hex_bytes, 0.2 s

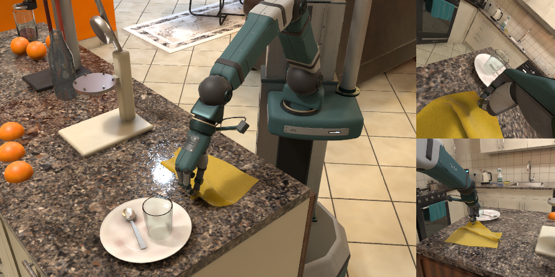R -32 724 865, 5 100 -3, -64 1 -77, 0, tips 16 39 123, 17 54 123, 6 45 63. Camera 758, 0 56 83, 100 0 0

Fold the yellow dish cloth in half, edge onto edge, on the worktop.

8667296EE7EB86A863FEA800800800800800800800800800
